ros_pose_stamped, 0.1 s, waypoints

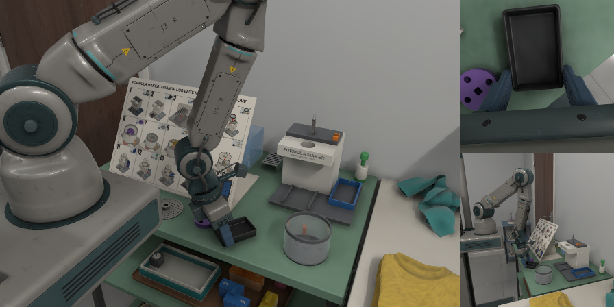R 318 -173 18, 22 -16 -96, -60 -80 0, 59. Base. Camera -264 -489 582, 79 40 -47, 45 -89 0
pose: {position: {x: 0.3180, y: -0.1731, z: 0.0184}, orientation: {x: 0.939, y: -0.315, z: 0.132, w: 0.043}}
gripper: {position: 0.0593}
base: {forward: 0.0000, left: 0.0000, turn_left: 0.000}

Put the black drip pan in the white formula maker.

pose: {position: {x: 0.3240, y: -0.1761, z: 0.0288}, orientation: {x: 0.938, y: -0.316, z: 0.135, w: 0.041}}
gripper: {position: 0.0535}
base: {forward: 0.0006, left: 0.0000, turn_left: 0.001}
